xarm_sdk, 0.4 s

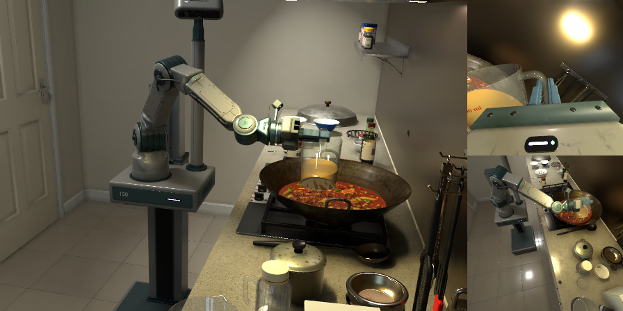R 441 662 353, -1 100 0, 76 1 65, 10. Camera 1737 652 691, -94 -18 -30, -20 98 3
arm.set_servo_cartesian([440.6, 662.0, 353.0, 90.4, -49.2, -180.0])
arm.set_gripper_position(75)

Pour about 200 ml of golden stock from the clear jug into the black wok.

arm.set_servo_cartesian([439.3, 662.0, 352.9, 89.8, -48.9, -179.6])
arm.set_gripper_position(0)
